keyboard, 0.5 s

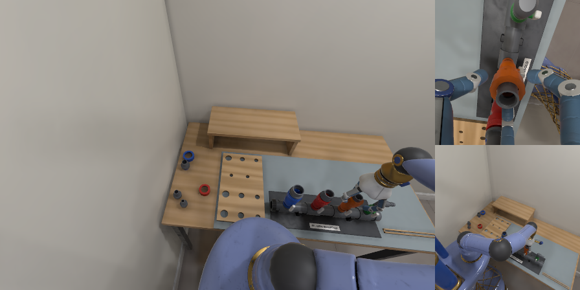R 505 662 271, 1 100 1, -42 1 -91, 60, tips 0 -38 147, 32 19 147, -33 19 147. Base. Camera 843, 0 79 62, 100 0 0

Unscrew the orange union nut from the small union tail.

> s1 e41
